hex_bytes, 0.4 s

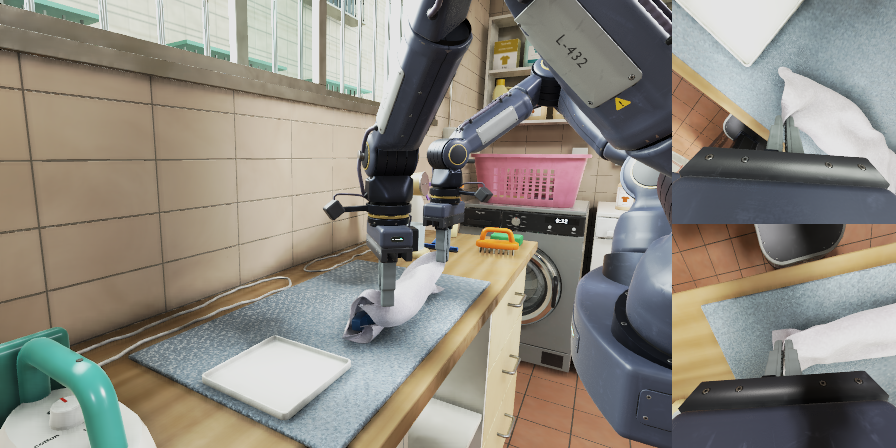R 238 222 877, 0 100 0, -63 0 -77, 3. L 82 225 618, 1 100 0, -12 0 99, 3. Base. Camera 305, 0 17 99, 100 -1 0

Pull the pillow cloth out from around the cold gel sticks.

6B181C6D4800800800F439158BF6BB800800800FFF800800800
